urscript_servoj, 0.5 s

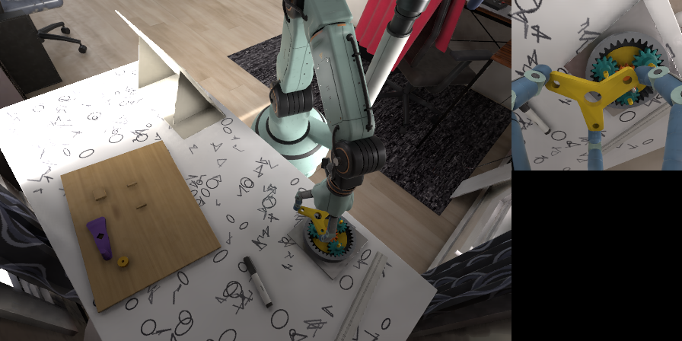R joints -47 0 116 -13 55 -44, 286 263 116, 0 -1 -100, -11 99 -1, 98, tips 0 -62 147, 48 25 146, -48 24 146. Torso joints 48. Base. Camera 686 252 753, -54 -26 -80, -54 84 9
servoj([-0.8122, -0.0021, 2.0272, -0.2189, 0.9653, -0.7607])
rq_move(80)
set_thumb([0.000, -0.062, 0.147])
set_index([0.048, 0.025, 0.146])
set_middle([-0.048, 0.024, 0.146])
set_torso([0.048])
set_base([0.000, 0.000, 0.0000])

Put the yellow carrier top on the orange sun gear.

servoj([-0.9332, 0.0973, 1.9894, -0.2375, 0.9251, -0.7329])
rq_move(107)
set_thumb([0.000, -0.052, 0.147])
set_index([0.039, 0.018, 0.145])
set_middle([-0.041, 0.018, 0.145])
